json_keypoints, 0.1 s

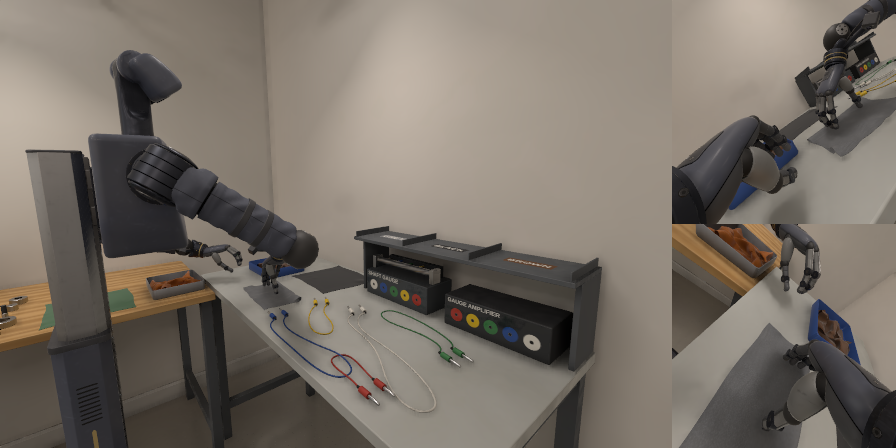R 428 105 30, -1 0 -100, 6 100 0, 90, tips 15 -6 124, 21 99 126, 4 99 126, -13 100 121, -28 99 105. L 366 319 73, 48 -40 -78, -72 33 -61, 25, tips 15 -27 125, 21 -67 126, 4 -67 126, -13 -67 122, -28 -70 109. Base. Camera -33 -955 432, 58 80 -15, 81 -59 -2
{"right": {"points": [428.5, 105.7, 149.7, 424.3, 50.7, 29.8, 430.9, 160.3, 29.5], "thumb": [14.7, -5.6, 124.3], "index": [20.7, 99.4, 125.5], "middle": [3.9, 99.0, 125.6], "ring": [-12.8, 99.7, 121.3], "little": [-27.8, 99.3, 105.0]}, "left": {"points": [308.3, 367.3, 166.0, 349.9, 326.4, 58.7, 382.5, 311.6, 86.6], "thumb": [15.0, -26.5, 124.8], "index": [21.2, -67.1, 125.8], "middle": [3.6, -66.6, 125.8], "ring": [-12.5, -67.1, 121.8], "little": [-27.5, -69.5, 109.4]}, "base": [0.0, 0.0, 0.000]}

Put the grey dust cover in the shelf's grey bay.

{"right": {"points": [428.4, 106.2, 141.4, 424.3, 51.3, 21.5, 431.0, 160.8, 21.3], "thumb": [14.8, -5.5, 124.4], "middle": [4.0, 99.2, 125.6], "ring": [-12.7, 99.9, 121.3], "little": [-27.7, 99.5, 105.1]}, "left": {"points": [308.1, 367.1, 165.8, 349.6, 326.2, 58.5, 382.4, 311.4, 86.5], "thumb": [14.8, -26.3, 124.8], "ring": [-12.8, -66.9, 121.3], "little": [-27.5, -69.7, 109.4]}, "base": [0.2, 0.0, 0.000]}
